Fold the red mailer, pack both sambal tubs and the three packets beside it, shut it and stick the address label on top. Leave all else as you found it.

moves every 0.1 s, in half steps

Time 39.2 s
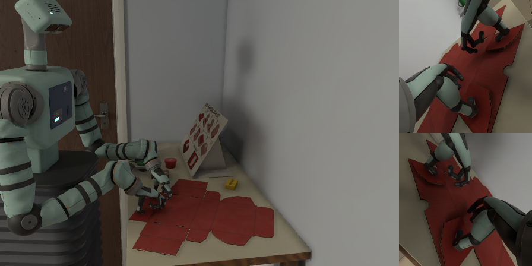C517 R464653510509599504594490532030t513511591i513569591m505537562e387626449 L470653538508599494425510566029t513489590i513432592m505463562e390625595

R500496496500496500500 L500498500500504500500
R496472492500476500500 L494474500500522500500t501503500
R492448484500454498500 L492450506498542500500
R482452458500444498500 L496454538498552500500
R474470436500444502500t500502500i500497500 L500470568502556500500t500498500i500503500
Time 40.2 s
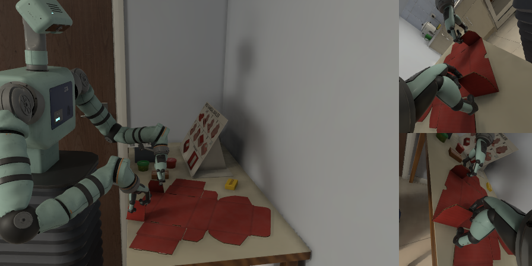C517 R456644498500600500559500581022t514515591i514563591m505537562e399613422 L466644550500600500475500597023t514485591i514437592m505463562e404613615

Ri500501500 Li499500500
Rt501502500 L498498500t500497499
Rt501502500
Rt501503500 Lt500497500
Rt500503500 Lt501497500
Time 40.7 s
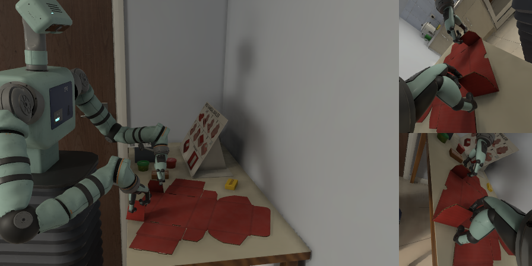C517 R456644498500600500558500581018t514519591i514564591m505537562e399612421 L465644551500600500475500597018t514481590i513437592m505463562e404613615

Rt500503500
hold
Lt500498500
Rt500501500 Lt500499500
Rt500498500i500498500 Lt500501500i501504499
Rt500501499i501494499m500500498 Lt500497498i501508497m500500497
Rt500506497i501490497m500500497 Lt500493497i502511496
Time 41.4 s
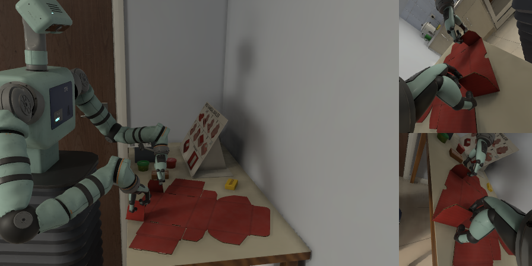C517 R456644498500600500558500581015t514521590i514561591m505537561e399612421 L465644551500600500475500597013t514477590i514441590m505463561e404613615

Rt501510496i502489496 Lt500492497i501510496
Rt501508497i501492497m500500497 Lt501491497i502509497m500500497
Rt501507498i501493498m500500497 Li501506499
Rt501505500 Lt501495499i501505500m500500497
Rt500505500i500496500m500500497 Lt500496499i500504500m500500497
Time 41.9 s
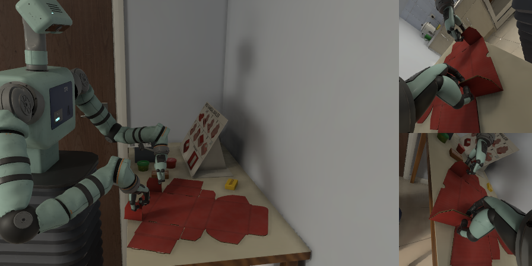C517 R456644498500600500558500581000t515533587i516550587m505537557e399612421 L465644551500600500475500597000t515467587i516451588m505463556e404613615

Rt499495503i499501504m500500505 Lt501495499i501505499
Ri499502503 Lt501494498i501506498m500500498
Rt500500501i500496500m500500504 Lt501493498i501507498m500499498
Rt501508497i502491496m500500498 Li501508497
Rt502511495i502489495 Lt501492498
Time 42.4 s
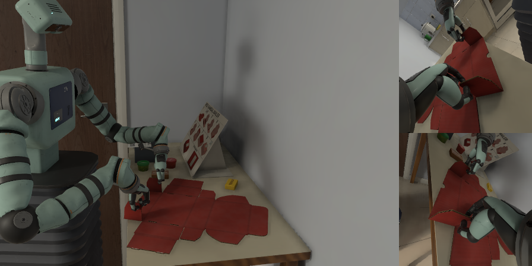C517 R456644498500600500558500581000t515532589i516547590m505536559e399612421 L465644550500600500476500597000t515467588i516452590m505462553e404613615

Rt501509496 Lt501492497i501509496
Rt501507497i501493497m500500497
R500498498t502509496i502492496 L498500500500498500500t502492496
R502496488500494500500 L490500490500492500500
R502496476500486500500t502509495i501491496m500500498 L478500478500486500500
R502496470500484500500m500500498 L470500472500482500500
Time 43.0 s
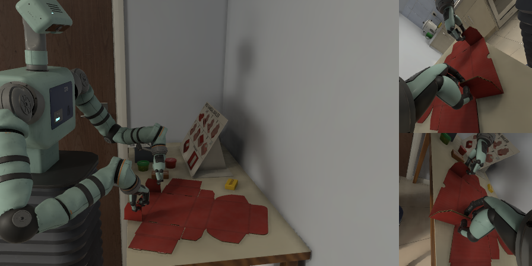C517 R456644495499600500554500584000t515533589i518546590m505536555e400610419 L463644548500600500470500596000t514466588i515452591m505462553e403614615

R502496468500482500500 L468500470500482500500
R502498470500482500500 L470498470500482500500t503491496i502510494
R502496472500486500500t503508496i502493496m500501499 L474498474500484498500t502493498i501507496
R502496484500492500500t501503499i501498499m500501500 L484498484500490498500t501498499i501503499
Rt500499500i500501500m500500501 Lt500501500i500499500
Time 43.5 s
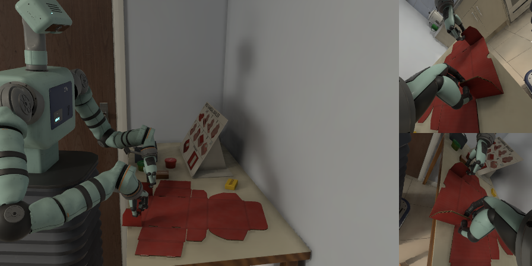C517 R457644488500600501541500591000t514533590i517546591m505537553e401605413 L457644541500600501457500590000t513466588i515452591m505462553e398618611

R500498500t499498500i499502500m500499501 Lt501502500
Rt499497500i499502500 Lt500503500i499497500
Rt500497500i499503500 Lt500503500i499497500
Rt500493500i498507500m500500503 Lt500507501i499494500m500500501
Rt500488501i498512501m500500505 Lt500512502i499489500m500501505
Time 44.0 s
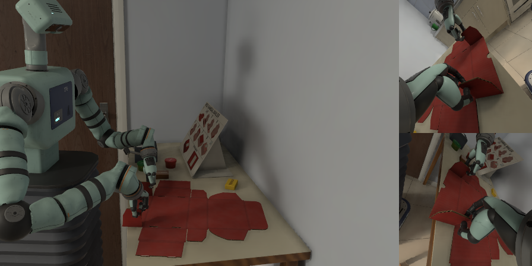C517 R457644488499600500541500591001t513529590i516550591m505536555e401605413 L457644541500600500457500590002t513470588i515448591m505462553e397618611

Rt500484501i498516500m500500505 Lt499516503i498485500m500500505
Rt499485501i498515500m500500505 L498498500t498514502i498486500
Lt500510501m500500505
Rt499494500 Lt500506499
Rt500497500m500501502 Lm500500504
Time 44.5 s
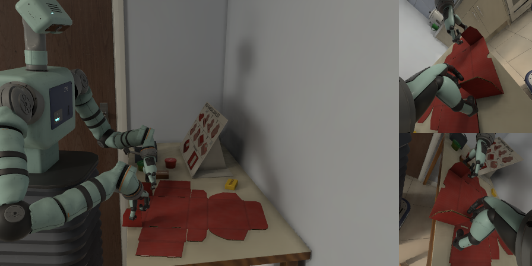C517 R458644488499600500541500591028t512511591i513568591m505536561e401605413 L457644541500600500457500590028t513488591i513432591m505463560e397618611

Lt500502500m500500505
R498496500 L498496500
R498490500 L498490500t500501500m499500504
R498482502 L498482500m500500501
R498464502 L498466500m500500498e512496500
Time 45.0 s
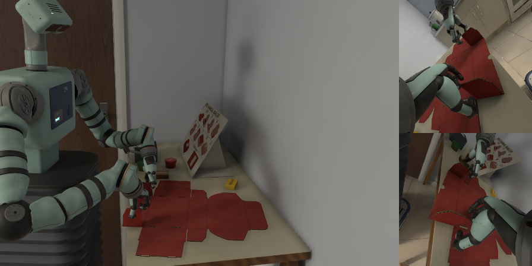C517 R458642488500600500541500591030t513510591i513569591m505537563e401604412 L457643541501600500457500590030t513490591i513431591m505463565e398618611

R496452500 L496454500
R496462500 L498462500
R498478500 L498478502
L498490502
hold
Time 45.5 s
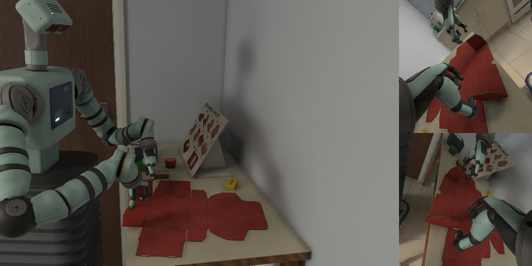C517 R457635488500600500541500591030t513510591i513569591m505537563e404600410 L457635541501600500457500590030t513490591i513431591m505463563e401616612

R498496502
hold
R506498500 L506496502498498500500
R542500492504508496500 L542496512494492498500
R582500486508518494500 L582498524492484496500
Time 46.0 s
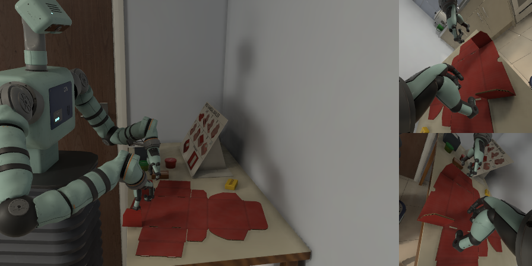C517 R461635487500600502544498590030t513510591i513569591m505537563e405601411 L461635542501600498454502589030t513490591i513431591m505463563e403615612

R600502482510524494500e522512526 L600500528490482494500e524496484
R600506478510524492500e522514530 L602504530490482492500e524496478
R596510472506518494500e528508528 L596510532492484494500e532490482
R594516466504512496500 L594514534496488496500e542484482
R590522462502508496500 L596518536500490496500e548480478
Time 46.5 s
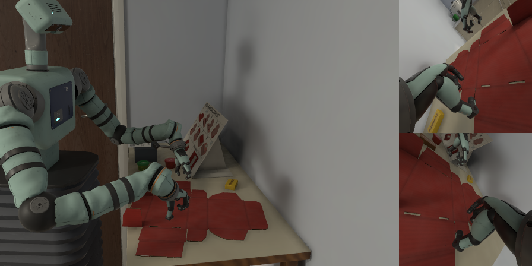C517 R491639480505599509559490580030t513510591i513569591m505537563e414602418 L491638552505600492442510581030t513490591i513431591m505463563e412612608

R586528460498508496500 L594526536500492498500
R574548466498506498500 L580546532
R556564478 L560562524500496496500
R530558490 L532556514
R508540498 L508542502
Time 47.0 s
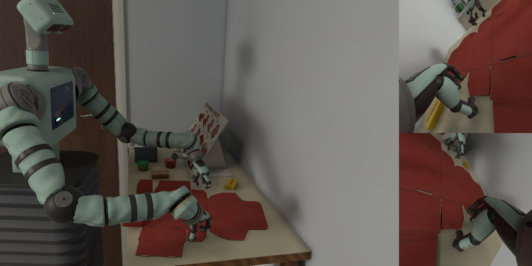C517 R507653474505599509561490579030t513510591i513569591m505537563e423602429 L508652558506599491439511578030t513490591i513431591m505463563e422608601

R498522502 L498526496502500498500
R496512506 L496514492
R498506512 L498506488
R498502516 L498502484
R500502516 L500504484
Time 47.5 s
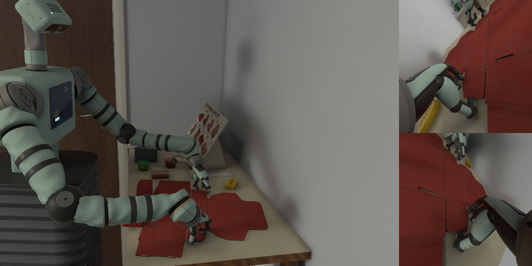C517 R506655477506599508561490579031t511509591i513569591m505537563e423604431 L507655555507599492439510579031t511491591i513431591m505463563e422608598

R500502516 L500502486
R500502514t503502500 L498502488
R502500512t505503500 L500500488t504498500
R502492508t506504499 L500494490t505497500
R500482508t507505499 L498484492t507496499
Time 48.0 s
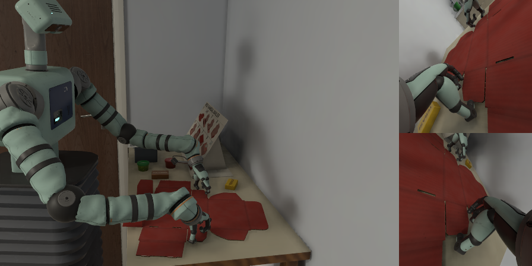C517 R507654477506600508561490579033t509507592i513569591m505537563e424603432 L507654554506600493439509579033t508493592i513431591m505463563e423608598

R500472512 L498472492
R498462518t507505498 L496462488t507495498
R496458526t508506497 L494458478t508494497
R496462528 L494462476t509494497
R496476508502502500500t510506497 L496478494t510494497
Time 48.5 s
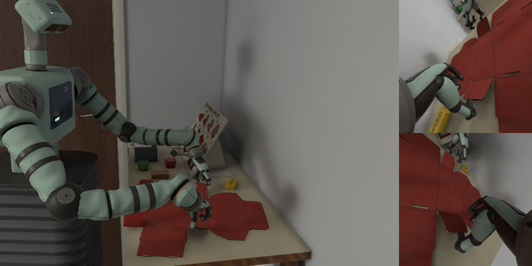C517 R507645480506599508561490579029t509511590i513569591m505537563e425601429 L507645552507600493440510579029t510489590i513431591m505463563e424607599

R498496484t510505497 L500498518t510496498
R498518470t508502498 L500516530t508498498
R496528468t499497500 L498526528t499502500
R496532480t495495501 L496532516t495504501
R496532496 L496532502
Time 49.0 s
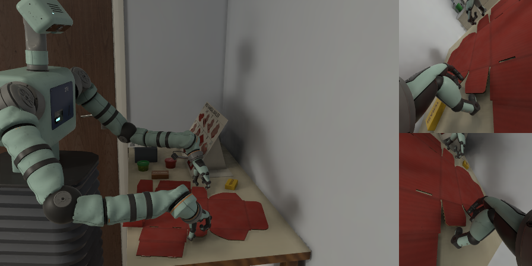C517 R507652474506599509561489578028t515512590i513569591m505537563e423602428 L507652557506599492439510579028t516488590i513431591m505463563e422608601

R498522502t496497501 L498524498t496503501
R500510502 L498512500
L498502500
R498498500
hold
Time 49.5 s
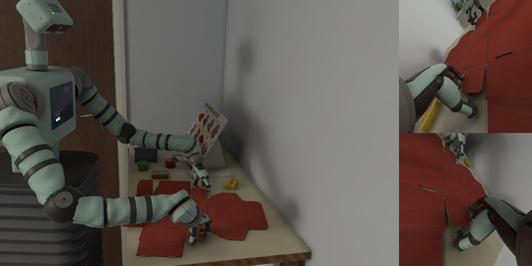C517 R507654474506599508561489578030t512510591i513569591m505537563e423603430 L507655557506599492439510579030t513490591i513431591m505463563e422608600

hold
hold
R500500502 L502500498
R502504506 L504502494
R502502514i500500501 L502502486
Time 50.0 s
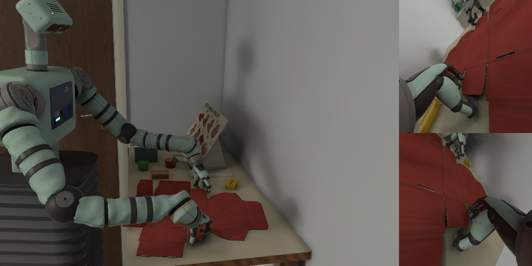C517 R507655475506599509561489578030t512510591i513569591m505537563e423603430 L508655556507599492439510579030t513490591i513431591m505463563e423608599

R500498522 L498502480i500500501
R498498524t501500500 L498500478
R498494524 L496496476
R498480518 L496480482
R498462514 L496462488t501500499
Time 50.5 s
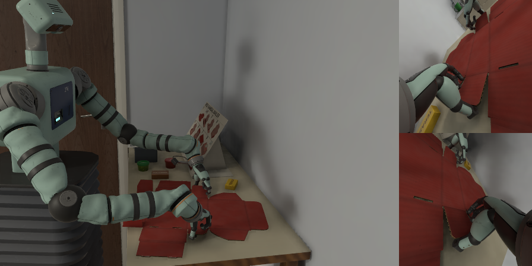C517 R507652480506599508561490578030t513510591i513569592m505537563e424604432 L508653551506599492439510579031t512490591i513431592m505463563e423608597

R498458514 L496458488
R498462518 L496464484
R498464526 L498464474t501500500
R498466536500502500500 L498464466500498500500
R502474548500512500500 L500472454500488500500e506502470
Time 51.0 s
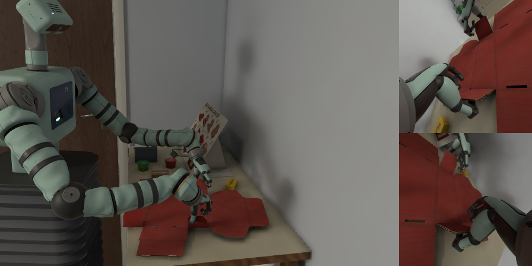C517 R507643488506599508563490577030t513510591i513569592m505537563e426601432 L508643544507599492438510578031t513490591i513431592m505463563e425607596

R504486558500522500500t501501499 L500484446500478500500
R504502558500528500500 L500502444500472500500
R504518552500532500500 L500518448500470500500e502502470
R504530540500530498500 L500532462500470500500t500499499e504498484
R504536526500528498500 L500538476500472498500e502500486
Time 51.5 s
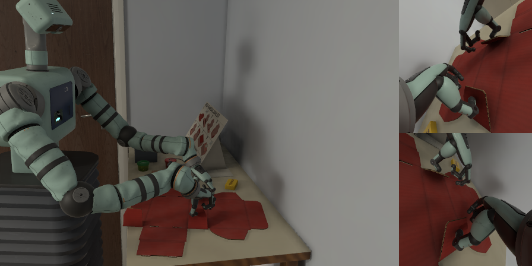C517 R509648501508599507581490558029t514511590i513569592m505537563e427606442 L509648531508600494419510558030t513490591i513431592m505463563e426608588

R502534514500522500500 L500536488500478498500e500502488
R500530504498514500500t499499500 L502528496500486500500e502500492
R498520500498508498500 L500518498500492500500e504496498
R498508500500504498500 L498506498e504494502
L498504500t500501500e504496502
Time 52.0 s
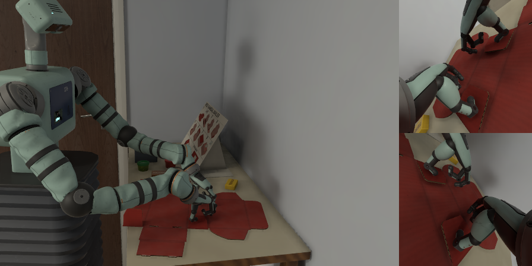C517 R509653502509599505586489550029t512511590i513569592m505537563e425609446 L509653530509600495414510550029t512488590i513431592m505463563e426608586

Rt500499500
Lt501502500
hold
R494496498t501498500 L494498502t501503501
R472464496500498500500 L470466506
R446430492500496500500 L446432514498504498500t501503500
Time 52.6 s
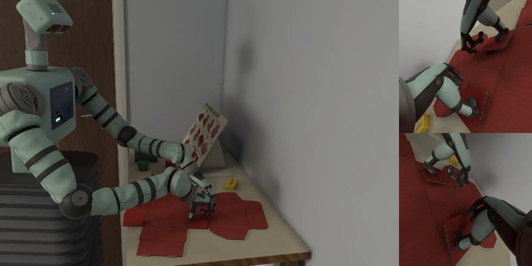C517 R507650501509599505586490550031t513510591i513569592m505537563e423610444 L507651530508600495414510550031t513491591i513431592m505463563e425609589

R430428468500490500500 L432428538498510498500t501501500
R428444440500484500500 L432446566500516500500
R436464420500482502500t500501500 L440464584502518502500t500499500
R444482406500482502500e448480414 L448478594500518502500
R456498398500484502500e444476420 L460494602500516502500
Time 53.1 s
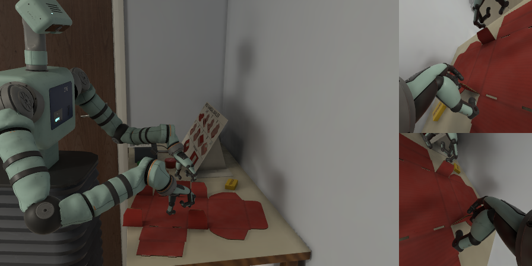C517 R491638487509599506580489559031t513509591i513569592m505537563e411608423 L492638545509599494420511559032t513491591i513431592m505463563e413611610

R464508394500486502500e448470428 L468508606500514502500
R470510392500486502500e450466434 L474514608500514502500
R472516396500488500500e454470446 L478518604500514500500
R478540414500490500500e462488470 L484540584500510500500
R484564438 L488562560500506500500
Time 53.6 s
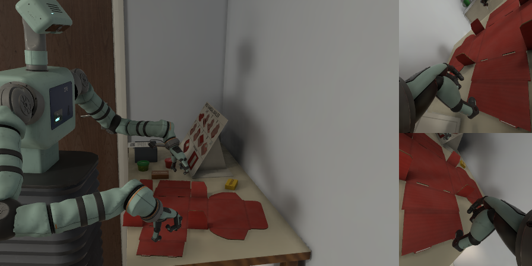C517 R483644457508599508571489569030t513510591i513569592m505537563e397601408 L484644574508599493429511570031t513491591i513431592m505463563e400606628

R492560470 L494558532
R496542494 L496544508
R498526504498498500500 L498526496
R498514508 L498514494
R498504514500500500500 L498506488
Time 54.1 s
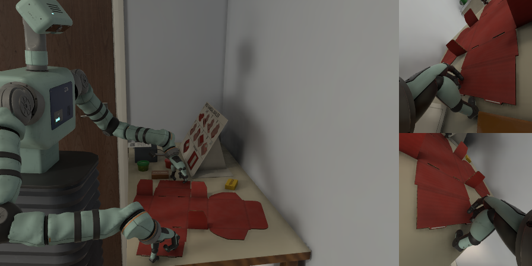C517 R482655454507599507570490571030t513510591i513569592m505537563e396605410 L483655578508599492430511570031t513491591i513431592m505463563e398608626

R500500518 L496506482
R502502518 L498506482t501500500
R502502514 L500506484
R502500514t502500500 L500504486
R502498512 L500502488t505498500
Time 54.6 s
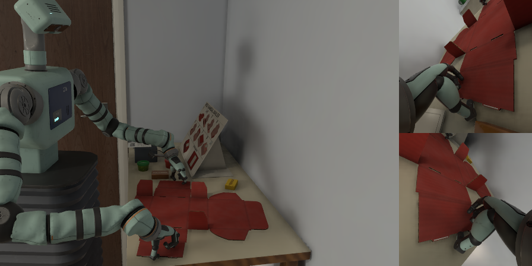C517 R482655457507600507570490571032t509508591i513569592m505537563e397605411 L482655575508600494430510571032t508492591i513431592m505463563e399609625

R502490510t505502500 L502494492
R502480508t506503499 L502484492t507497499
R502470510 L500472490t508496499
R498462514t507504498 L498460484
R496456522t508505498 L496456476t509495498
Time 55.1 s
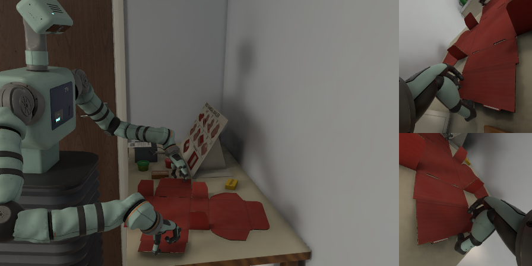C517 R483650458507600507570490571032t508508592i513569592m505537563e397603409 L483650574508599493430510571033t508492592i513431592m505463563e400608627

R498460526t510505498 L498458474t510495497
R500478506t511505498 L500476494t512494497
R500498480t511504498 L500498520e494498504
R500518470t509502498 L500518530t508498498e486504504
R498528470t502500499 L498526528t502501499e486506500
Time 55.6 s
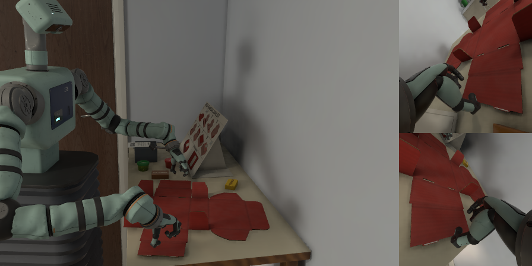C517 R483647456507599507570490571027t518513590i513569592m505537563e397601408 L484647576507599493430510571026t519486589i513431592m505463563e400606628

R496534482t496497501 L496532516t496503501
R496532496t494496501 L496534504t494504501
R498522502 L496526498
R498510500 L498512498
R498502502 L498502500
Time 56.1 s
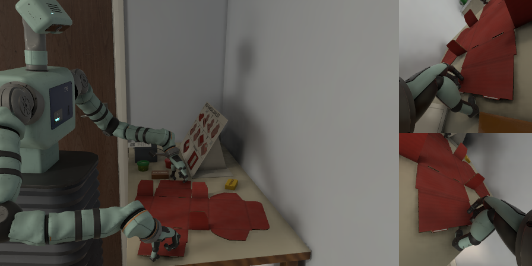C517 R482654453507599508570490570030t513510591i513569592m505537563e396604409 L483655577508599493430511570030t514489591i513431592m505463563e398609626

Lt499501500
hold
hold
L504450500
L506408490
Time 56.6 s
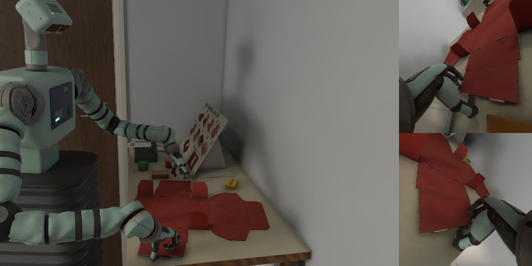C517 R482654454507599508570490570030t513510591i513569592m505537563e396604410 L484648577508599493430511570030t513490591i513431592m505463563e398607627

L502420452
L498456412
L494482392e536524444
L490498386e530532432
L492506384500502500500e530532424
